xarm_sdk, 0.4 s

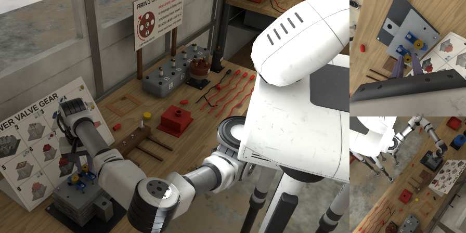R 685 107 176, 0 0 -100, 84 55 -1, 21. Base. Camera 256 667 957, 20 -74 -64, -95 -30 5
arm.set_servo_cartesian([685.3, 106.9, 176.5, -179.6, 0.1, 123.1])
arm.set_gripper_position(164)
base.move(0.0, 0.0, 0.0)

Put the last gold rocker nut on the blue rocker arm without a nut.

arm.set_servo_cartesian([685.0, 106.5, 169.2, -179.8, 0.1, 123.1])
arm.set_gripper_position(96)
base.move(-0.1, -0.1, 0.0)
